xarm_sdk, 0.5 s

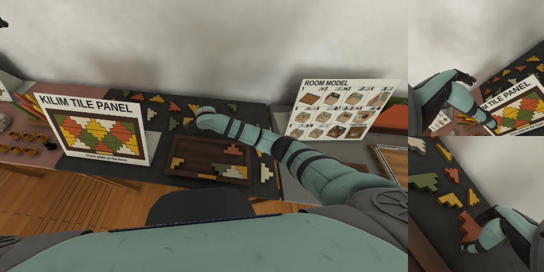R 504 -35 54, 0 0 -100, 100 -5 0, 47, tips 13 9 105, 17 68 105, 3 69 105. L 401 367 514, 0 0 -100, -100 0 0, 81, tips 13 10 103, 18 -89 104, 3 -90 105. Base. Head -5 56. Camera 92 -4 629, 51 -5 -86, -8 -100 1
right.set_servo_cartesian([503.6, -34.6, 53.6, 179.8, 0.3, 87.0])
right.set_gripper_position(493)
right.move_thumb(13.4, 9.1, 104.7)
right.move_index(17.0, 68.4, 105.4)
right.move_middle(3.1, 68.5, 105.3)
left.set_servo_cartesian([401.2, 366.9, 514.1, -179.9, -0.1, -89.9])
left.set_gripper_position(850)
left.move_thumb(12.7, 10.4, 103.3)
left.move_index(17.8, -89.1, 104.2)
left.move_middle(3.4, -89.6, 105.2)
base.move(0.0, 0.0, 0.0)
head.move(-4.8, 55.9)

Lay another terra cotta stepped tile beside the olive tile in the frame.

right.set_servo_cartesian([454.4, -29.7, 65.7, 180.3, 0.0, 128.4])
right.set_gripper_position(338)
right.move_thumb(15.2, 42.7, 95.7)
right.move_index(16.7, 46.8, 100.7)
right.move_middle(4.2, 55.2, 102.3)
left.set_servo_cartesian([401.0, 367.1, 514.1, -179.9, -0.1, -89.9])
